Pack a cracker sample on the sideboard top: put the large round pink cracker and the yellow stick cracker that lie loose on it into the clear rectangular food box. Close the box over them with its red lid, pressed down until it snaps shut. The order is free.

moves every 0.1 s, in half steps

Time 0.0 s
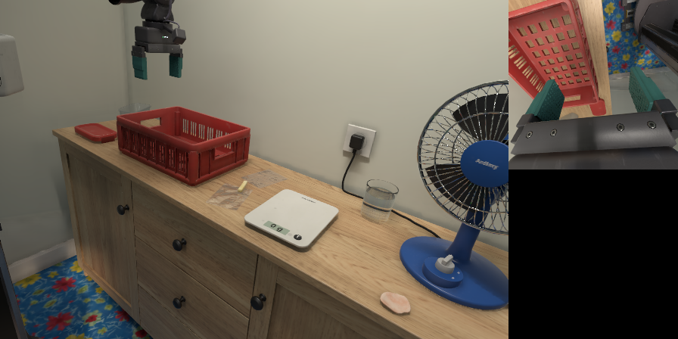C524 R440536457502600499436501423094e425486438

hold
R504500500
R522500498
R555500495500498498500
R593500488500496498500
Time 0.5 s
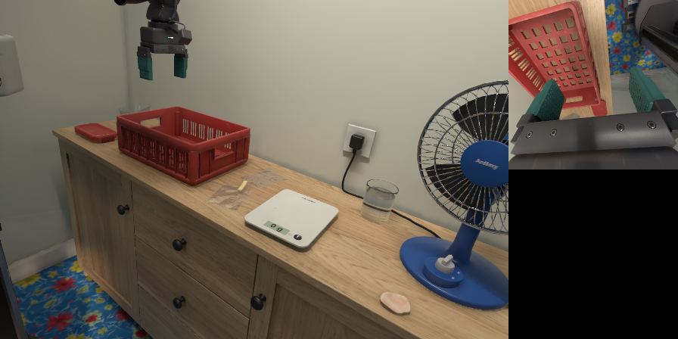C524 R443536457502600499436501423094e430486438

R629500478500494498500
R660500460500492496500
R690500439501492494500
R713500413499492494500
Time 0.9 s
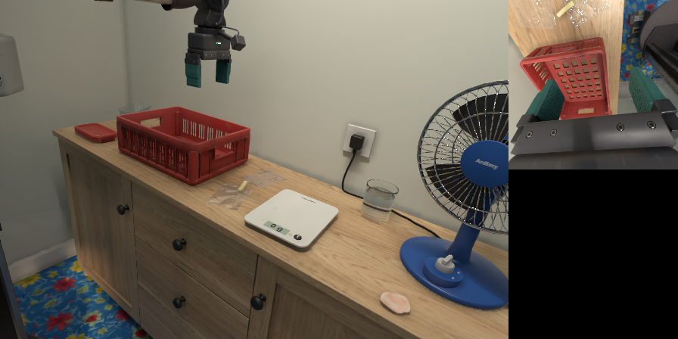C524 R473536451504600500440502420094e458486433

R728500382499490492500
R732500352497490492500
R723500328497490494500
R708498306495490493500
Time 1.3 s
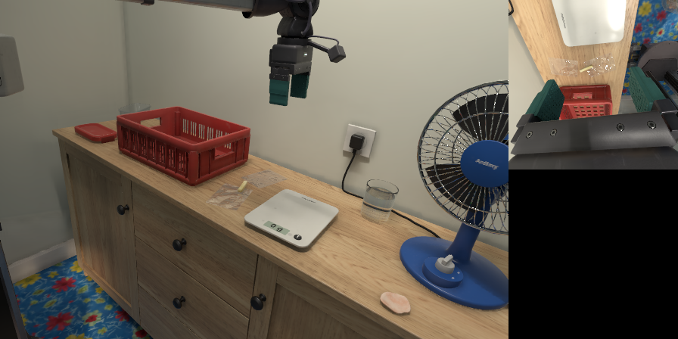C524 R526536419508600499447504415094e501486411

R690498290495492491500
R662498292493492493500
R633498301492492495500
R604498325494494495500
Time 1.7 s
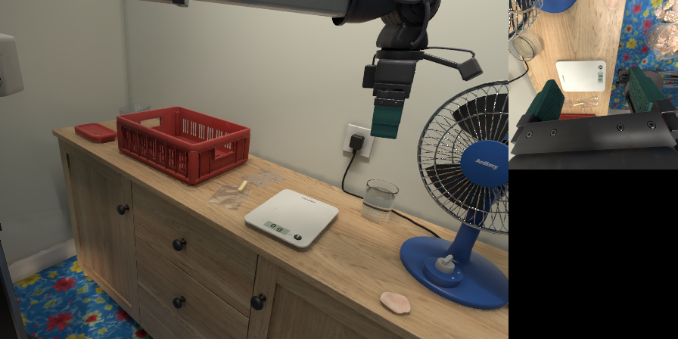C524 R561536376511599496453502412094e533486375

R575498358496496496500
R547498402496498498500
R523500446
R506500482
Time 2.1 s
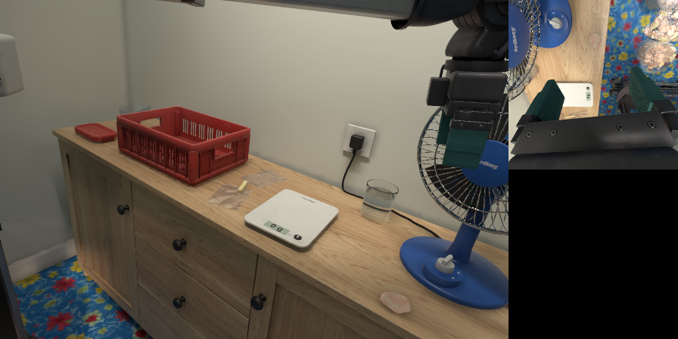C524 R572536354513599495455502411094e544486356

hold
R500500500
hold
hold
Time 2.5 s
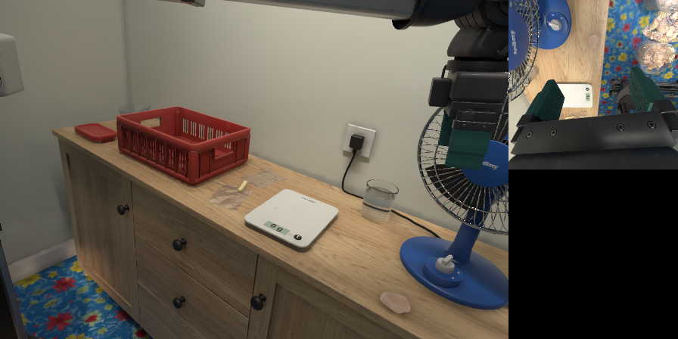C524 R572536353513599495454501411094e544486356

R500506500e498506502
R500516500e498516502
R500528500e498526502
R500536500e498536500
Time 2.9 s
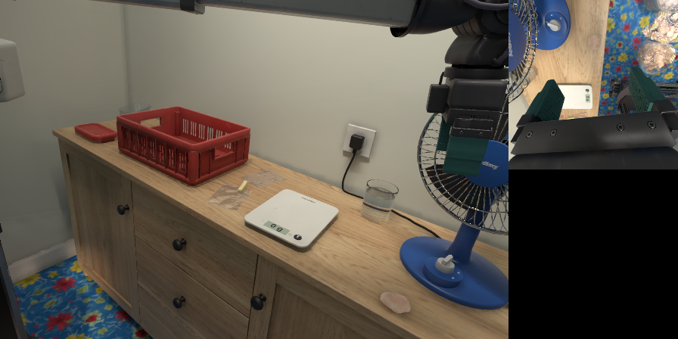C524 R572538353513599495454501411094e544489356

R500544500e500540500
R500552500e500544500
R500558500e502546500
R500558500e500544500
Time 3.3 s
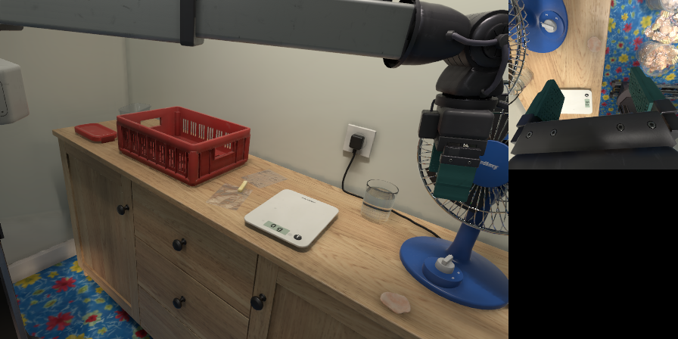C524 R572547353513599495454501411094e544498356

R500558500e500544500
R500558500e500544500
R500556500e500546500
R500560500e500544500
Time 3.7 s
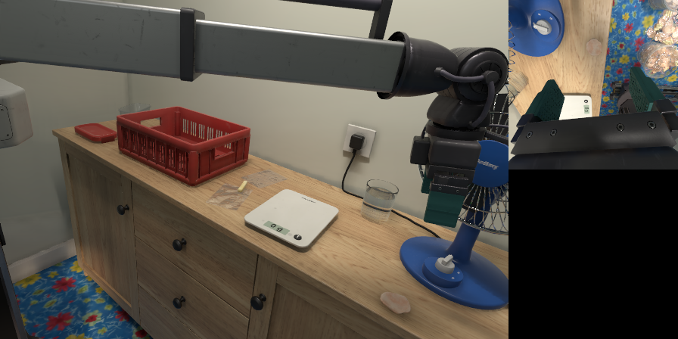C524 R572559353513599495454501411094e544509356

R500558500e500544500
R500558500e500544500
R500560500e500546500
R500558500e500544500
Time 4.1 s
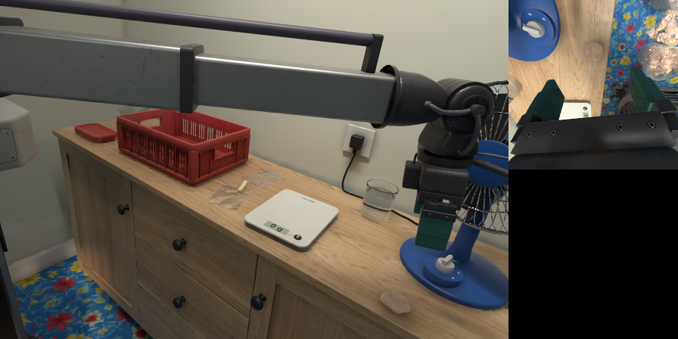C524 R572569353513599495454501411094e544518356

R500558500e500546500
R500556500e500544500
R500558500e500544500
R500558500e500544500
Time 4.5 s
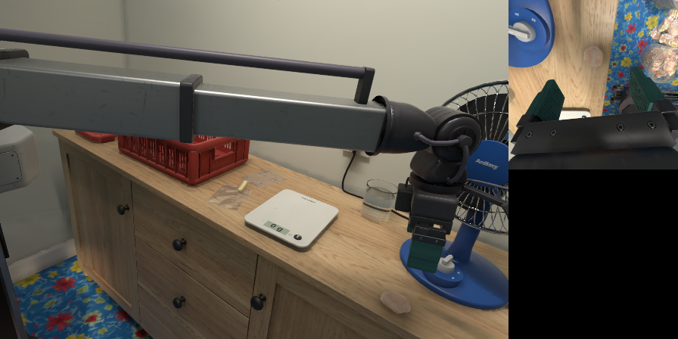C524 R572577353513599495454501411094e544528356

R500560500e500546500
R500558500e500544500
R500556500e500544500
R500558500e500546500
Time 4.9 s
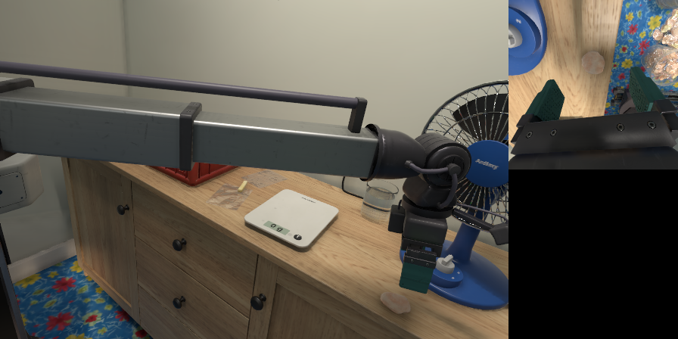C524 R572589353513599495454501411094e544538356

R500556500e500544500
R500550500e498544502
R500542500e498542502
R500530500e498530502
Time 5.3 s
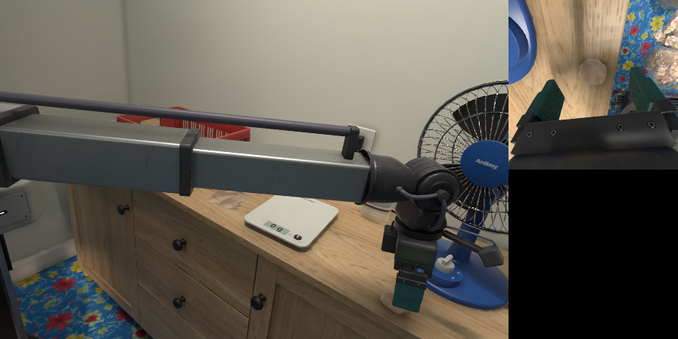C524 R572597353513599495454501411094e544548356

R500514500e498516500
hold
R500500500
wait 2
R498500502500500500482
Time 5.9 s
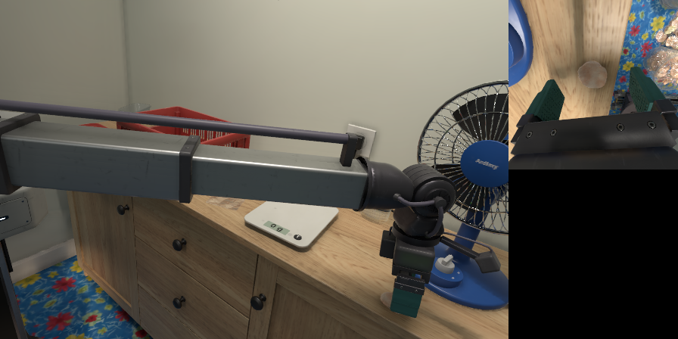C524 R572600353513599495454501411094e544550356

R496500504
hold
hold
hold
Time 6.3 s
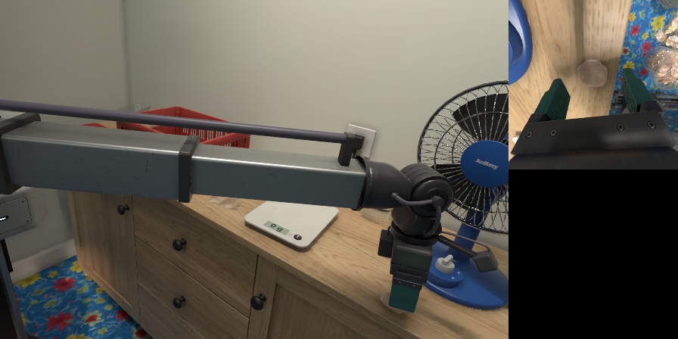C524 R572600354513599495454501411076e543550356

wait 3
R500506500
R500518500e498518500
R500534500e498532500
R500540500e498540500
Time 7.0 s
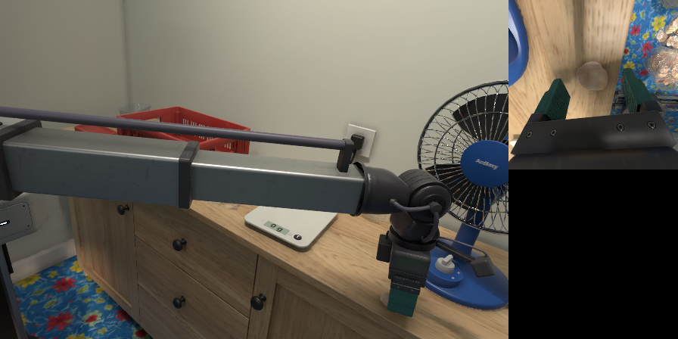C524 R572604354513599495454501411076e543554356

R500536500e500536500
R500520500e500522502
hold
hold
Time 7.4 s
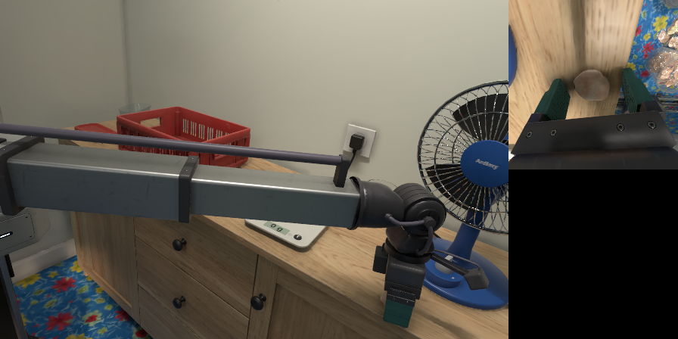C524 R572609354513599495454501411076e543559356

hold
hold
R500500500500500500468
hold
hold
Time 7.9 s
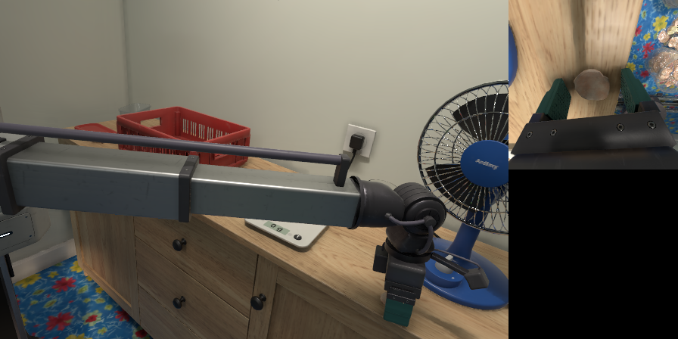C524 R572609354513599495454501411068e543558356

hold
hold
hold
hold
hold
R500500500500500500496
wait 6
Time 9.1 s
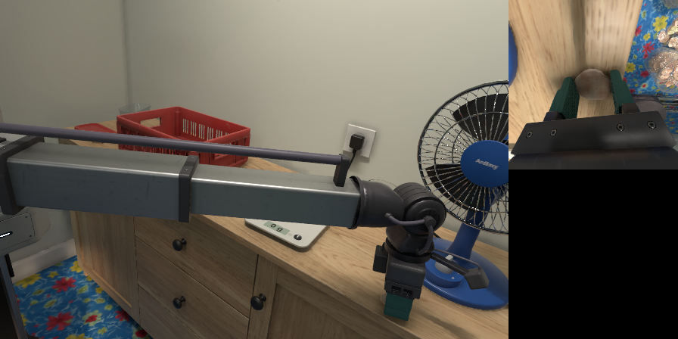C524 R572609354513599495454501411046e543558356

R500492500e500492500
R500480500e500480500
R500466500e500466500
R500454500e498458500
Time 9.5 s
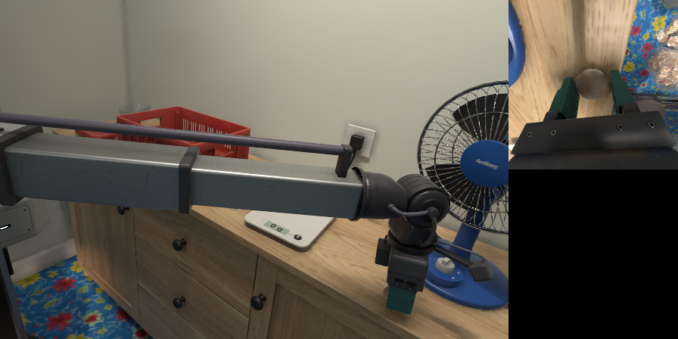C524 R572604354513599495454501411047e543555356

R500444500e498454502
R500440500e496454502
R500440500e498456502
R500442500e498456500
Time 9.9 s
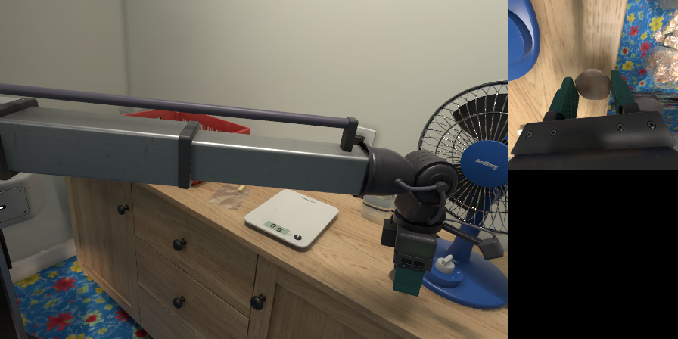C524 R572595354514599494454501411048e543544357

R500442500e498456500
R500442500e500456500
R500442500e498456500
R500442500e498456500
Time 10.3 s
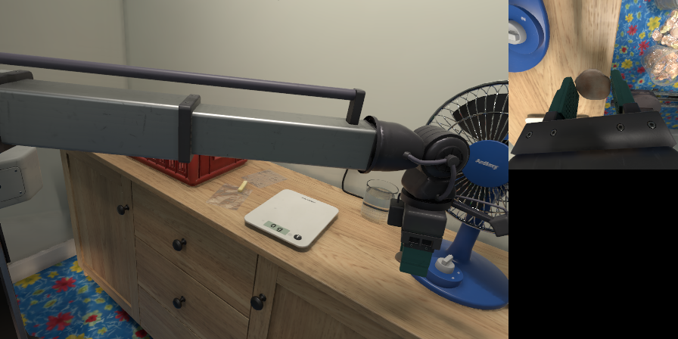C524 R572585354514599494454501411048e543535357

R500442500e498456500
R500442500e498454500
R500442500e500456500
R500448500e500454500
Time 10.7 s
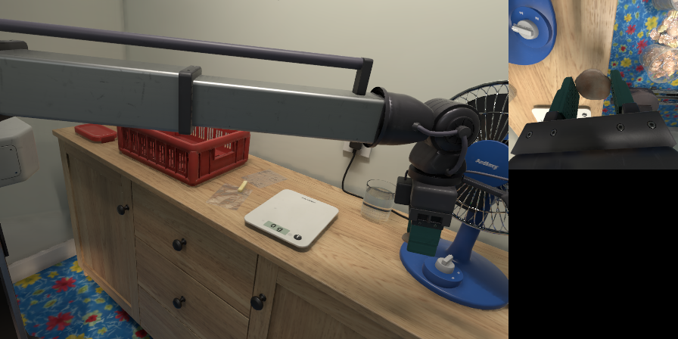C524 R572573354514599494454501411046e543524357

R500458500e502458500
R500474500e500474500
hold
hold
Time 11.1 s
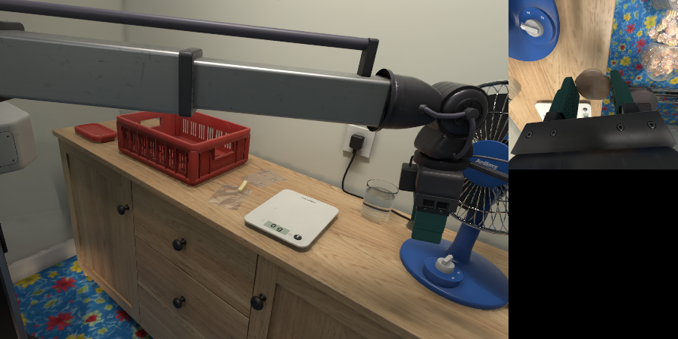C524 R572569354513599495454501411046e543519357

hold
R487500491500506500500
R456500472500526500500
R414500448500550500500
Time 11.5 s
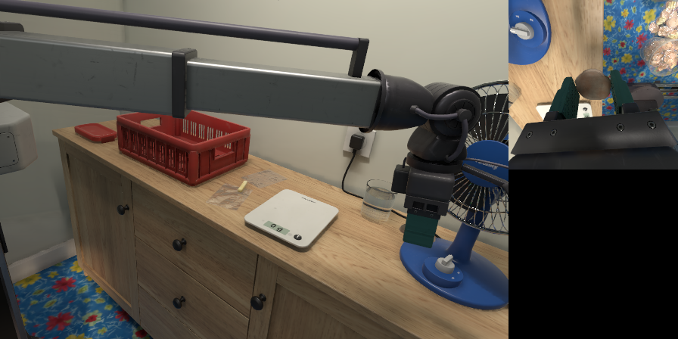C524 R566569350512599493443501418046e539519355

R378500433500570500500
R364500429500576502500
R375500438500570502500
R407500457498552500500
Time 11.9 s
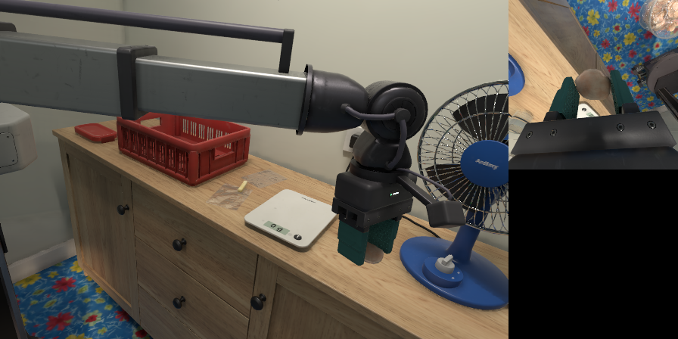C524 R539569337507599488410502457046e515519344

R450500477498530500500
hold
R500502500
hold
hold
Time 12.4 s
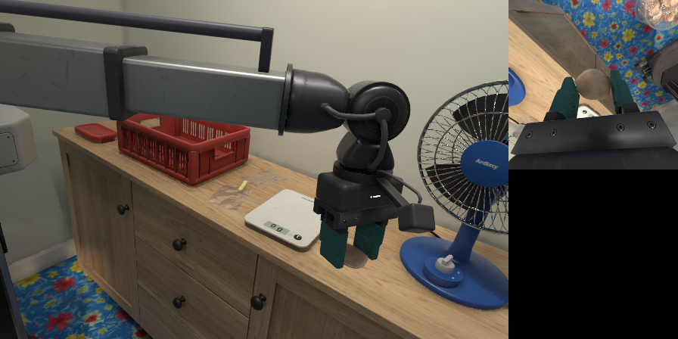C524 R536569336506599487407501464046e509519343

B500500501
B500500506
B500501513
B500501519
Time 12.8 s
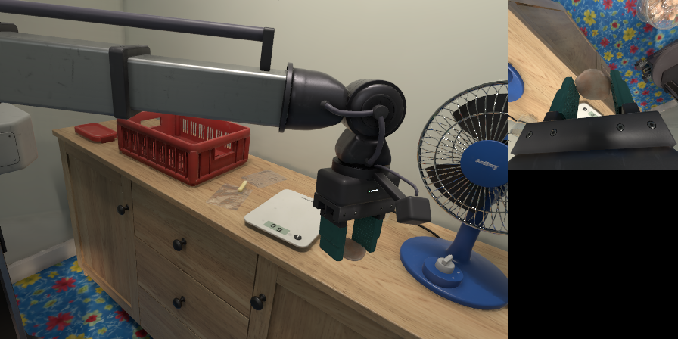C524 R537569341507599487408501462046e510519346

B500501525
B500502532
B500502538
B500502544
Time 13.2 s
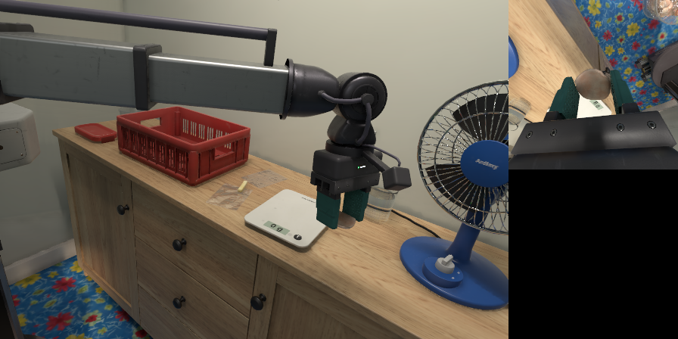C524 R539569361508599487412501452046e512519362

B501503549
B501503555
B500504560
B501504565
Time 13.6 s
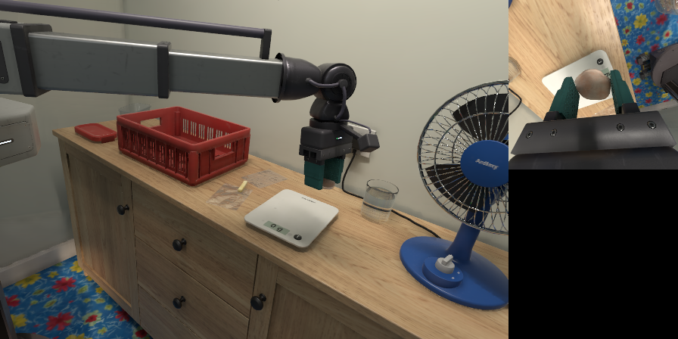C524 R538569395510599489421501438046e511519390

B502504568
B501504572
B501505575
B502505578
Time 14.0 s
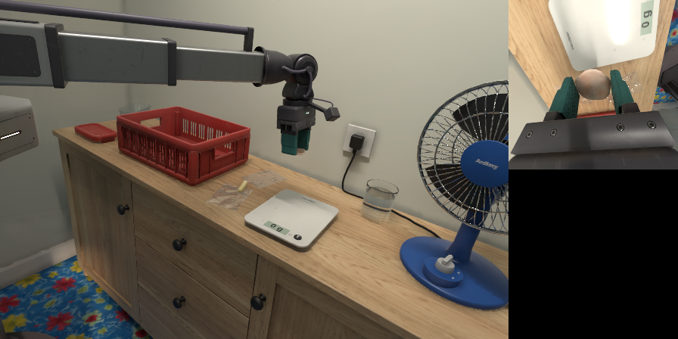C524 R528569439512599491437501422046e504519427

B503505580
B503504582
B503504584
B504505586
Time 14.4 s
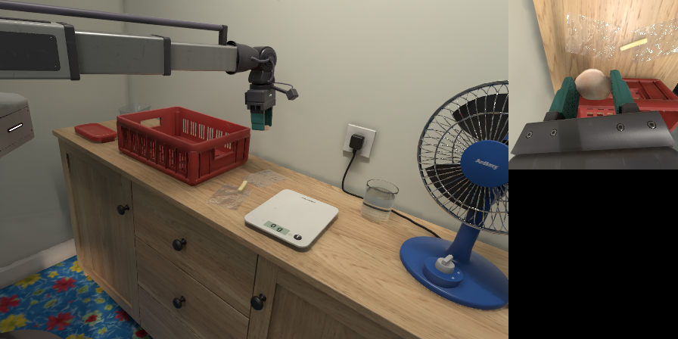C524 R511569478514599494456501410046e486519466

B505505585
B504504584
B504504583
B505503583
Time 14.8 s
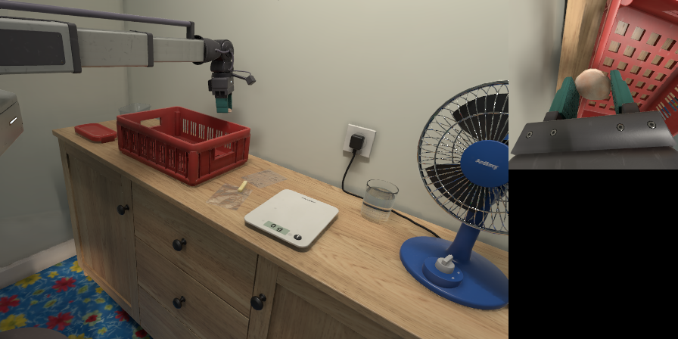C524 R475569523515599498483501401046e459519500

B505503581
B504503579
B504502575
B505501574
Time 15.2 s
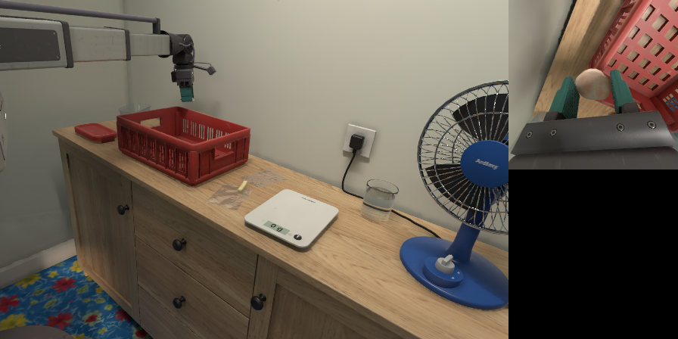C524 R438569549515599502507501400046e427519524

B505501569
B504502566
B503501562
B503500557
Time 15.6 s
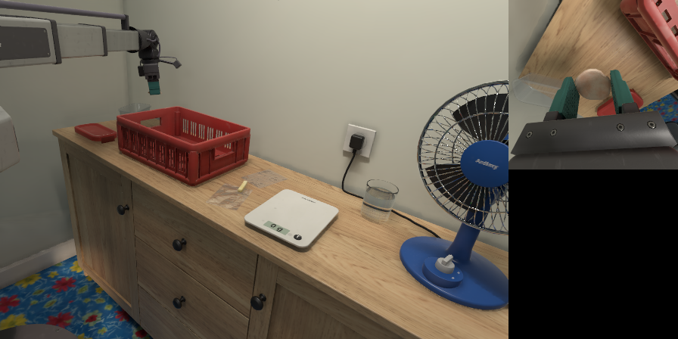C524 R408569563514599504524501403046e397519538

B503500551
B503500545
B502501539
B501501533
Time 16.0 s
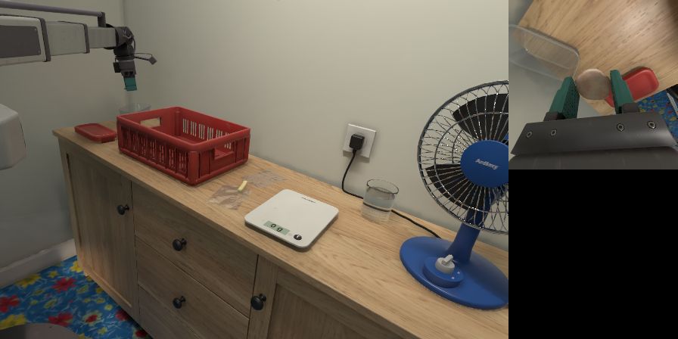C524 R379569571513599507538501408046e375519544

B501499528
B501499521
B501501515
B501500508
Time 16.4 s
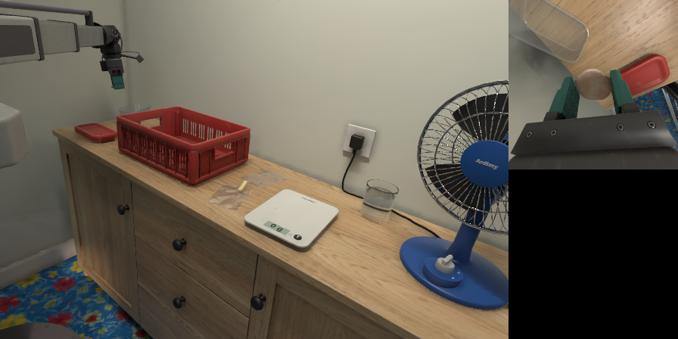C524 R369569572513599508543501410046e364519545

hold
hold
hold
hold
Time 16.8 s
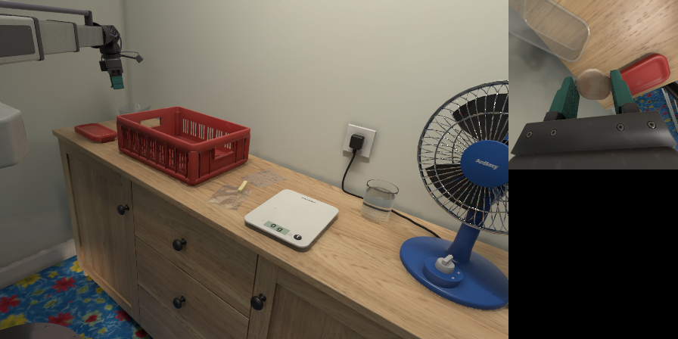C524 R368569572513599507544501410046e364519545

hold
R500500504500502500500
R504500524500514500500
R515500560502536500500
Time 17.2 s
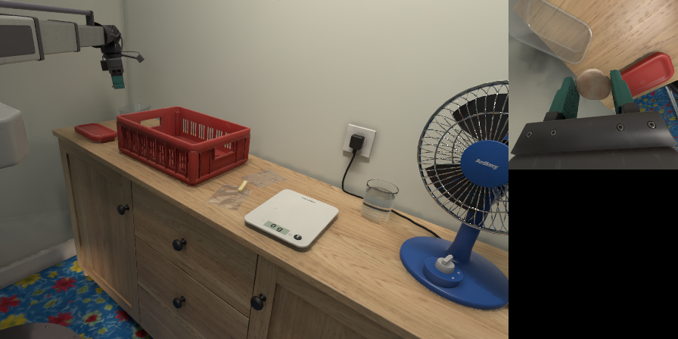C524 R369569575513599507537501407046e364519547

R523500597504556502500
R529500617506568503500
R531500617506570501500
R525500597506558499500
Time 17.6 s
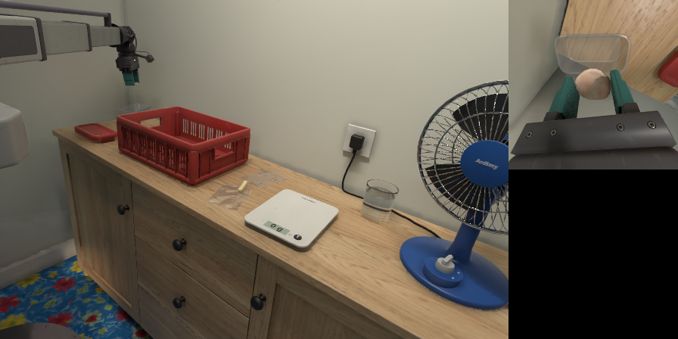C524 R374569597514599503495504400046e369519571

R515500560504536498500
R506500525502516500500
R501500506502504500500
R500500500
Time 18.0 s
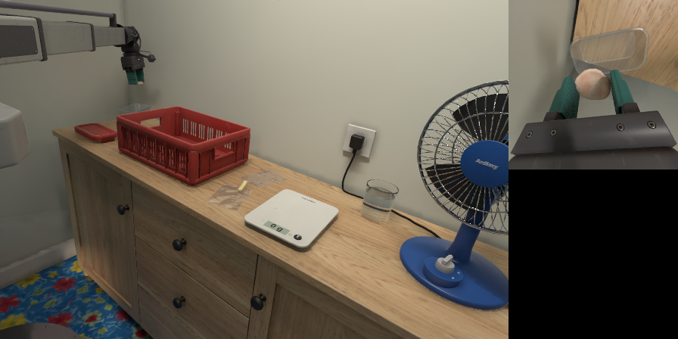C524 R376569605515599503478506403046e370519579

hold
hold
R500506500e500506500
R500518500e500518500
R500534500e500532500
